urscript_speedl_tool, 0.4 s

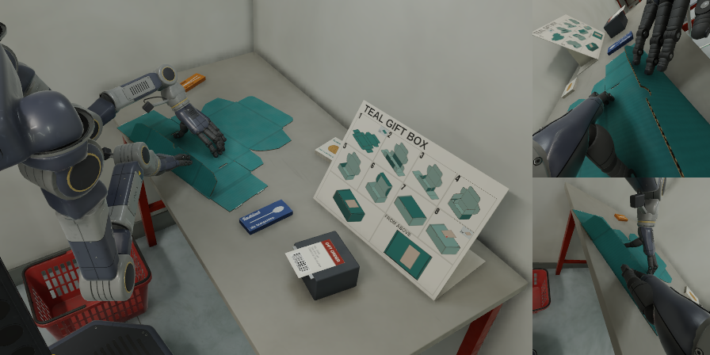R -290 948 1051, 2 100 5, 31 -6 95, 27, tips 55 104 74, 26 141 101, 6 150 106, -21 147 93, -40 123 85. L -219 978 1257, 2 100 0, -82 2 57, 96, tips 15 37 106, 21 -130 107, 3 -132 107, -13 -131 104, -31 -125 83. Base. Camera 1774, 0 66 75, 100 0 0

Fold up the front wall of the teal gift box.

speedl(in_tool([-0.002, 0.003, 0.000, 0.02, 0.00, 0.00]), a=5) # right
rq_move(181) # right
set_thumb([0.000, 0.000, 0.000]) # right
set_index([0.000, 0.000, 0.000]) # right
set_middle([-0.003, 0.003, -0.007]) # right
set_ring([0.011, -0.004, 0.011]) # right
set_little([0.000, 0.000, 0.000]) # right
speedl(in_tool([0.000, 0.000, 0.000, 0.00, 0.00, 0.00]), a=5) # left
rq_move(0) # left
set_thumb([0.000, 0.000, 0.000]) # left
set_index([0.000, 0.000, 0.000]) # left
set_middle([0.001, 0.003, 0.001]) # left
set_ring([0.000, 0.000, 0.000]) # left
set_little([0.000, 0.000, 0.000]) # left
set_base([0.000, 0.000, 0.000])
